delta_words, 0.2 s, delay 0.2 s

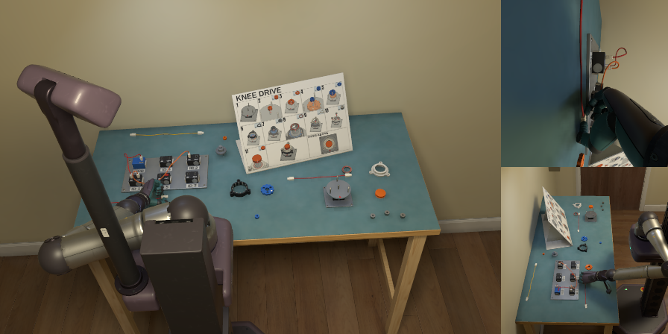R -404 1427 1231, 66 66 36, -42 -7 90, 4, tips 16 32 106, 18 59 108, 6 43 74, -10 40 66, -21 39 60. Base. Camera 1429, -5 72 69, 100 7 0

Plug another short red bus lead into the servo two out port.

R down 2 near 1 tipaway 0 close 4t502504499i500494498m500500499r500500499l500500500 B500500500
